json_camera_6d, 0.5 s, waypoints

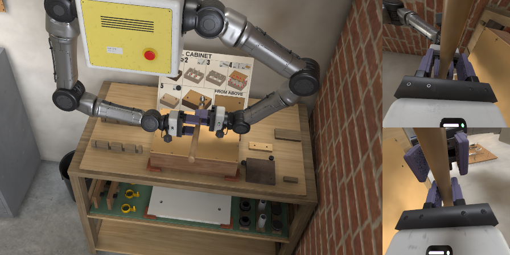R 25 -43 1621, -99 -12 5, 5 -70 -71, 23. L 17 -6 1584, 99 12 -4, -5 68 73, 50. Base. Camera 1416, 5 -69 -73
{"right": {"position": [0.025, -0.043, 1.621], "rotation": [-0.125, 0.702, -0.701, 0.051, -0.701, -0.711], "gripper": 0.023}, "left": {"position": [0.017, -0.006, 1.584], "rotation": [-0.117, 0.719, -0.685, -0.051, 0.684, 0.728], "gripper": 0.050}, "base": [0.000, 0.000, 0.000]}

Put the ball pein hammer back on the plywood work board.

{"right": {"position": [0.042, -0.050, 1.636], "rotation": [-0.179, 0.699, -0.693, -0.035, -0.708, -0.705], "gripper": 0.000}, "left": {"position": [-0.039, -0.011, 1.587], "rotation": [-0.117, 0.719, -0.685, -0.052, 0.684, 0.727], "gripper": 0.050}, "base": [0.000, 0.000, 0.000]}
